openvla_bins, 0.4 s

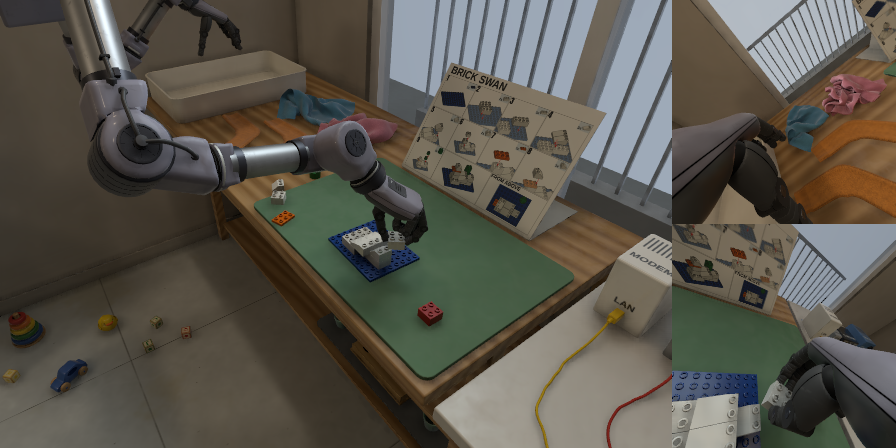R 118 22 858, 1 80 59, 100 1 -3, 26, tips 15 25 124, 22 66 125, 5 65 125, -12 42 56, -28 40 50. L -344 -519 1321, 1 80 60, -82 35 -46, 96, tips 15 12 123, 26 -105 124, 5 -106 125, -16 -106 122, -40 -102 103. Base. Camera 631, -1 -80 -60

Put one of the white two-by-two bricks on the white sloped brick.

103 112 151 127 84 96 29 128 128 128 128 128 128 128 128 128 128 128 128 128 128 128 128 128 128 128 128 128 255 128 128 128 128 128 128 128 128 128 128 128 128 128 128 128 128 128 128
